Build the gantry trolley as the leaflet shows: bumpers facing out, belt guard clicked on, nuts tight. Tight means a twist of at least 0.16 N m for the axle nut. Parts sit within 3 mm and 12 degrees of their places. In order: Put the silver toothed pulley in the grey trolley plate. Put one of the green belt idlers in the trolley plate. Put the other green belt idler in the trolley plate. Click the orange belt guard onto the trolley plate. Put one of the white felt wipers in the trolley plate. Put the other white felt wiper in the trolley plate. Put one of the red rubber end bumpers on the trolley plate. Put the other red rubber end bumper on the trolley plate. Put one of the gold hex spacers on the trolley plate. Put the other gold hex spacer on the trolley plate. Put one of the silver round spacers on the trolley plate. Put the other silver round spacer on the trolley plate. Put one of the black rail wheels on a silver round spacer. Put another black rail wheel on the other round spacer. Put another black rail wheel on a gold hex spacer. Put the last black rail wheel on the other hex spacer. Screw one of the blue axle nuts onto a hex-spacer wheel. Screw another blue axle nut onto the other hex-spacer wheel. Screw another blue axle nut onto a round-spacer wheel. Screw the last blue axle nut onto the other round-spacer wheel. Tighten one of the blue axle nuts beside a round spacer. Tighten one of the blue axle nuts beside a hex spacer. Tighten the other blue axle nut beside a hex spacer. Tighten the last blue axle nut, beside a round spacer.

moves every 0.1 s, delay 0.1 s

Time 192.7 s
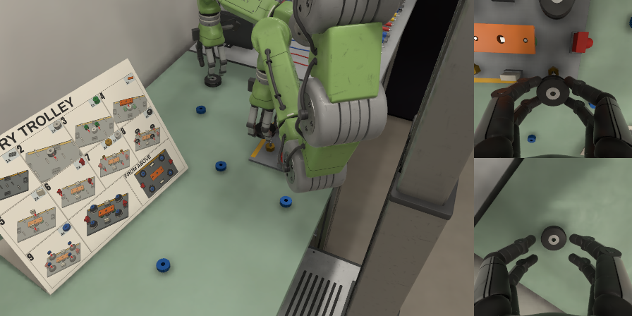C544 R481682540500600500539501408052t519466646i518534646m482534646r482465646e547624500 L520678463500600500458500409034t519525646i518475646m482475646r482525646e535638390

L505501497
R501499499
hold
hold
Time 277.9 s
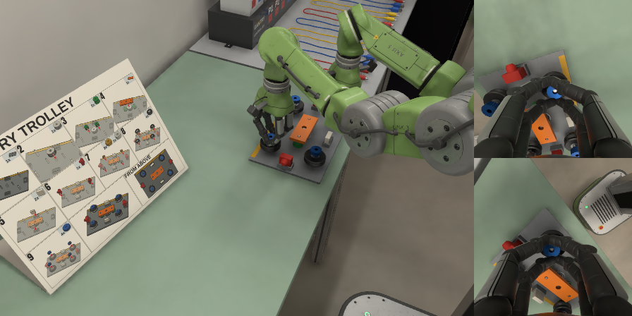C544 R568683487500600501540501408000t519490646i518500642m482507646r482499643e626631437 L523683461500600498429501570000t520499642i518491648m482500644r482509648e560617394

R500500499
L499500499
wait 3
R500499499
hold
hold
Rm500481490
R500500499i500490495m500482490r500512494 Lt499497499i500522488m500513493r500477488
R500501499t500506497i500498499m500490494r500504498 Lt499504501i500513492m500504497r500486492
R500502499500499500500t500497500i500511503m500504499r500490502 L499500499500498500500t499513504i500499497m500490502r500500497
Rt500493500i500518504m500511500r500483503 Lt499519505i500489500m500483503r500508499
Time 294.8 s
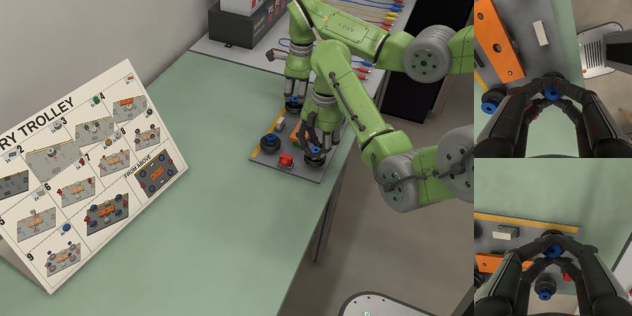C544 R542683501500600499538501592000t520497645i518504645m482502645r482497645e603619454 L549683449500600500565500424000t519502645i518495645m482494645r482506646e576633377

R502497497500561500500t499510495 L501498498501560500500i500517491m500517491
R501498497501561500500i500483491 L501498499501560500500r500481490
R501498497501560500500 L501498498500560500500i500518490m500517491
R501498497500560500500 L501498498500560500500
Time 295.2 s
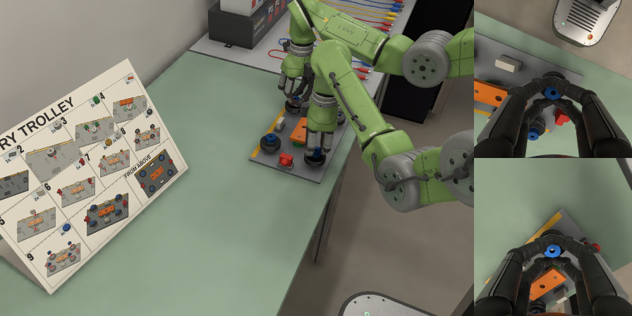C544 R542683501500600500599500517000t520496645i518504645m482502644r482496645e603623454 L549682449501600500470500405000t519501645i518495646m482494645r482506646e576632377

R501498498500560500500 L501499499500560500500
R501498498501560500500m500485492 L501499498500559500500
R500498498501560500500r500517491 L501498498500559500500
R500498498500560500500 L501498499500560500500
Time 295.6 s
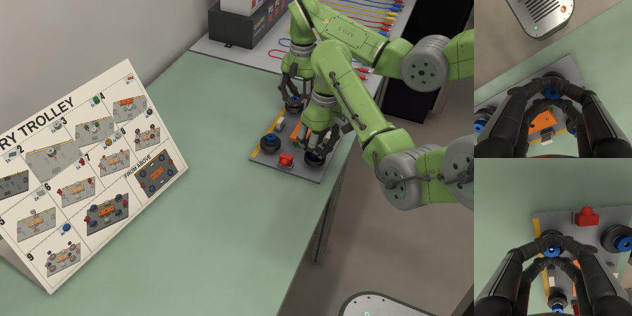C544 R541683500500600501581500442000t520496645i518504646m482501644r482495645e603625454 L549682449501600500411500454000t519501645i518495646m482494645r482506646e576632377

R500498498500560500500 L501499498501560500500t499490495
R500498498500560500500 L501499498501560500500
R501498498500560500500m500485492 L501499498500560500500e500499500
R501499499500560500500e499503501 L501499498500560500500
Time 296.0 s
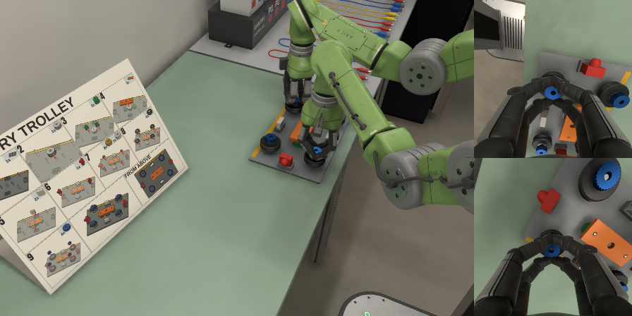C544 R541683501500600500494500400000t520496645i518503646m482501644r482495646e603628454 L549683449501600499414501551000t520501645i518495646m482495645r482506646e576630377

R501499499500560500500 L501499498500560500500
R502498499500560500500 L501499499501560500500e500498501
R502498499500560500500 L501499499501560500500
R502499498500560500500i500482491r500517491 L501499498500560500500
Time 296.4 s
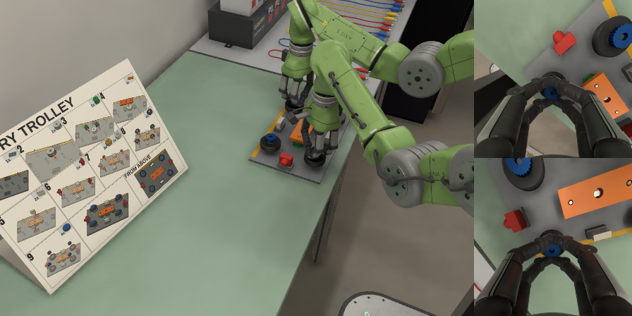C544 R541683502500600500418500442000t520496645i518503646m482501645r482496645e603629454 L549683448500600499486501599000t520500645i518494646m482495645r482506646e576629377

R502499498500560500500i500482490 L501499498500560500500
R502499498500560500500 L501499498501560500500
R502499498500560500500 L501499498501560500500
R502499498500560500500m500483491 L501499498500559500500
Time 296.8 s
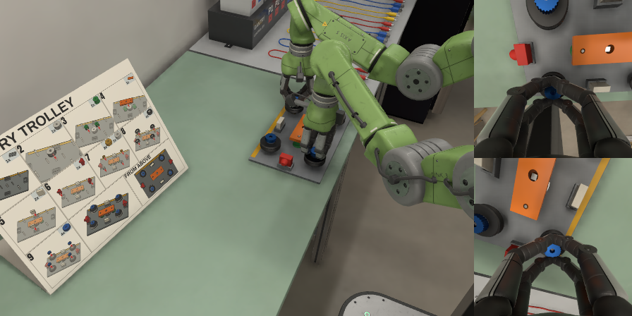C544 R541683502500600500404500528000t520497645i518504646m482502645r482496645e602631455 L549683448500600500569500573000t520500645i518494646m482495645r482506646e576627376

R502499498500560500500 L501499499500559500500
R502499498500558500500i500482490 L501499499500559500500
R501499498500524500500t499507496i500486492m500487492r500512493 L501499499500525500500t499495496i500515492m500513493r500485492
R501498497500476500500t499497499i500499497m500500497r500500498 L501499499500476500500t499505500i500503497m500502498r500498498
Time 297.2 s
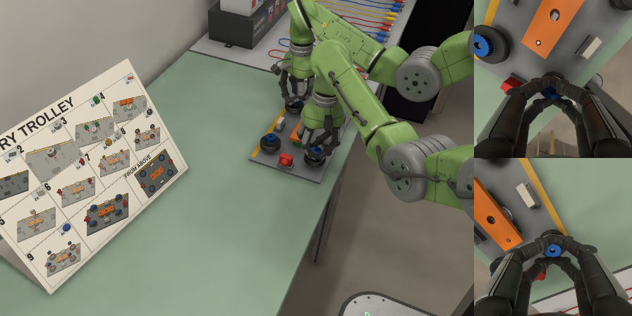C544 R542683502501600500444500583000t520497645i518504646m482502645r482496645e602632455 L549683448500600500599500513000t520500645i518494646m482494645r482505646e576626376

R501498497500448500500t499487502i500511500m500512501r500489501 L501499498501448500500t499515502i500491500m500491501r500509500
R501498497500440500500t499484503i500514501m500516502r500486502 L501499498501440500500t499516502i500487501m500489501r500512501
R501498497500439500500t499485503i500514502m500518503r500485503e499493500 L501498498500439500500t499515502i500485502m500488501r500513501
R500499497500439500500t499494501m500514502r500492501 L501499498500440500500t499507501i500489502m500491501r500509501e499505502
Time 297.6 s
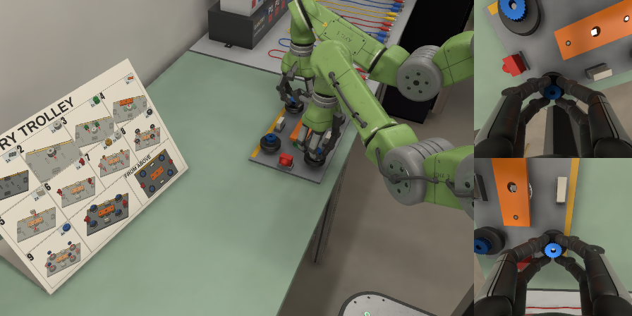C544 R542683502501600500401501515017t519483647i518516646m482515646r482484646e603630454 L549683448500600500558500582017t519517646i518484646m482484646r482515646e576627376

R500499498500440500500t500499500i500502500m500504500r500498500 L500500499500440500500t500501501i500497501m500497501r500503501
R500500498500440499500i500499500m500499500 L500501499500440500500t500499500i500501500m500501500
R500499499500440500500m500497500 L500498500500440500500m500502500r500498500
R501500498500440500500t500501500e500493500 L501499499499440500500
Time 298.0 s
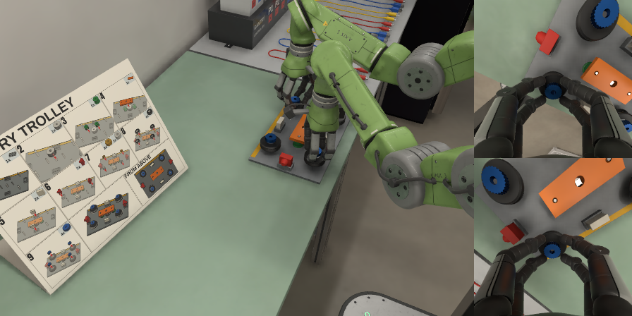C544 R541683501501600501420501440021t519482647i518518647m482519647r482482646e603630454 L549683448500600500483500599021t518518647i518481647m482482647r482519647e576629376

R501499499500440500500 L501499499499441500500i500501500
R501498499500440500500m500499500 L501499498500441500500
R502499498500441500500 L501500498500440500500
R501499499501441500500 L500499499500440500500
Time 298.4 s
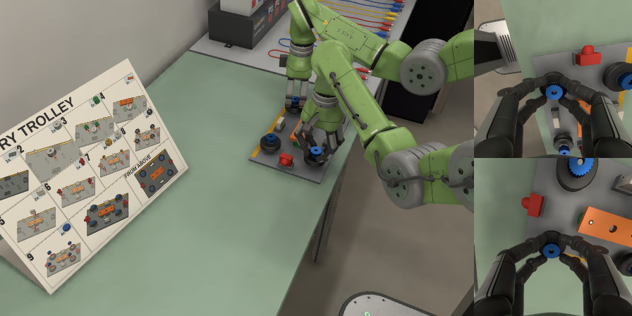C544 R541683500500600500508500400019t519482647i518518647m482518647r482482646e603627454 L550683448501600500408501538020t518518647i518482647m482483647r482517647e576630377

R501499499500440500500 L500499500500441500500
R501499499500440500500 L500499500500440500500
R501499500500440500500 L501500499500440500500
R501499499500440500500 L501499499500440500500
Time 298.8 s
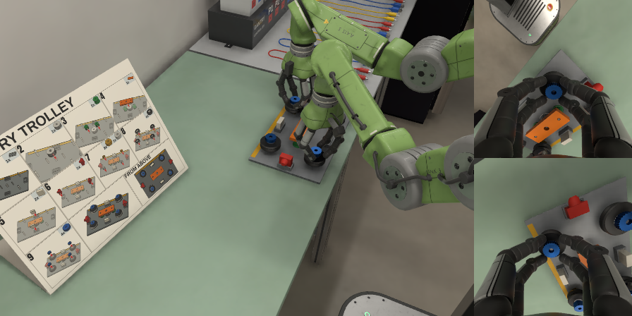C544 R541683500500600500576500435019t519482647i518518647m482518647r482482646e603625454 L550683449501600500408501461020t518518647i518482647m482483647r482517647e576631377

R501498499500441500500 L500499499500441500500
R501498499500441501500 L500499498500441500500
R500499499500440501500 L500500498500440500500
R500500499500440500500t500501500i500499500m500499500 L500499499500440500500t500499500i500501500m500501500r500499500
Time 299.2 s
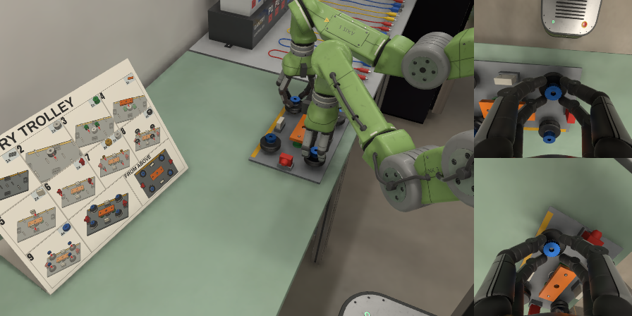C544 R542683500499600499598501518019t519482647i518518647m482518647r482482646e603623454 L549683449500600500472500404020t518518647i518482647m482483647r482517647e576632377

R500499500501440500500t500505500i500495500m500495500r500505500 L500499498500440500500t500495500i500505500m500505500r500495500
R500499500500440500500 L500499498500440500500
R500499499500440500500t500505500i500495500m500495500e499491501 L500499499500440500500t500495500i500505500m500505500r500495500
R500499499500441500500t500505500i500495500m500494500r500505500 L500499499500441500500t500495500i500505500m500505500r500495500
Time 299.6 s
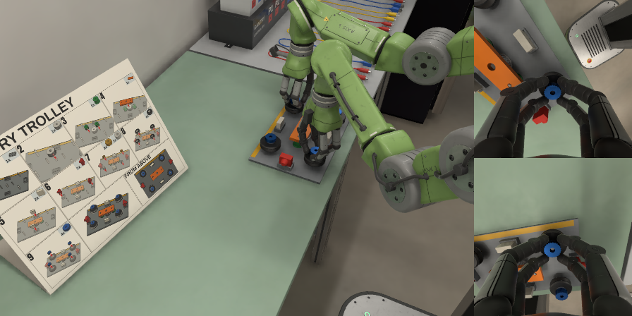C544 R542683501500600499536500593010t519487647i518513647m482513647r482486646e603620454 L549683449500600500567500426011t518513647i518487647m482487647r482513647e576633377

R500499498500459500500t500505500i500495500m500495500r500505500 L501499499500459500500t500495500i500505500m500505500r500495500
R501499498500482500500t500503500i500495500m500494500r500505500 L501499498500482500500t500495500i500505500m500505500r500495500
Rt500499500i500494500m500499500r500505500 Lt500499500i500506500m500501500r500495500
Ri500494500r500505500 Lt500499499i500504499m500502499
